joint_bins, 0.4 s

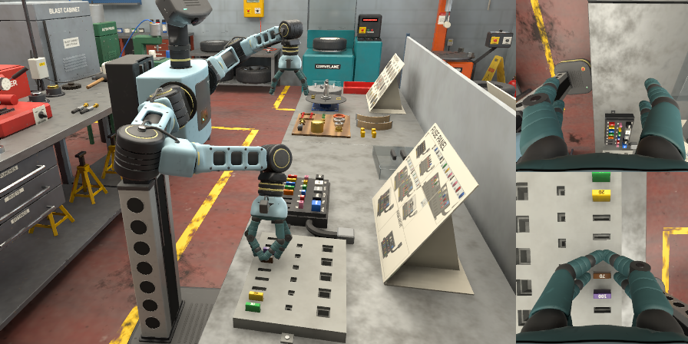R joints 105 91 -119 125 -117 95 41, 342 -459 920, -5 -42 -91, -99 11 1, 0, tips 19 -3 130, 19 6 132, -19 26 131, -19 -25 131. L joints 124 74 -97 116 -70 108 39, 381 308 1129, 0 0 -100, 99 -11 0, 112, tips 19 66 131, 19 -66 131, -19 -66 131, -19 66 131. Torso joints 705. Base. Camera 396 -1248 1473, -8 91 -40, 100 8 -1

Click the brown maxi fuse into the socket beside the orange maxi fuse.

126 127 127 127 127 126 129 0 128 128 128 128 128 128 128 128 128 128 128 128 128 128 128 128 128 128 128 255 128 128 128 128 128 128 128 128 128 128 128 128 128 128 128 128
